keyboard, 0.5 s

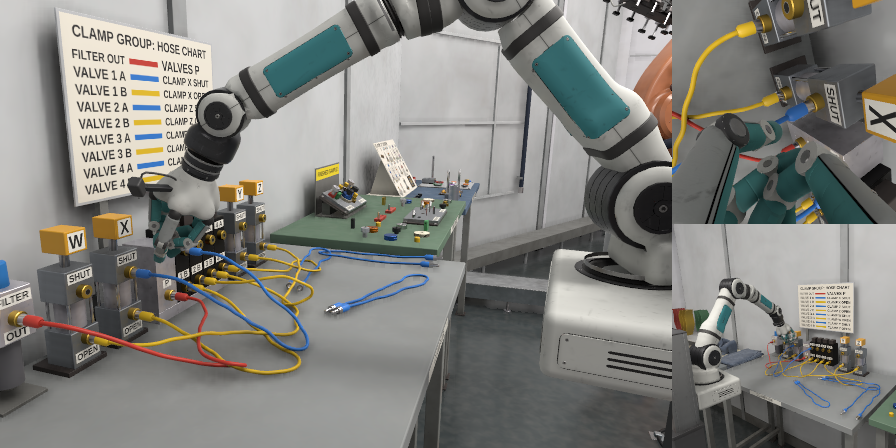R -279 223 800, -46 88 14, 2 -14 99, 23, tips 0 -16 147, -20 6 93, 15 21 146, -9 13 147, 12 4 124. Base. Camera 393, 0 22 98, 100 -1 0

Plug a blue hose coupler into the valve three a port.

> d61 r19 w21 q8 l1
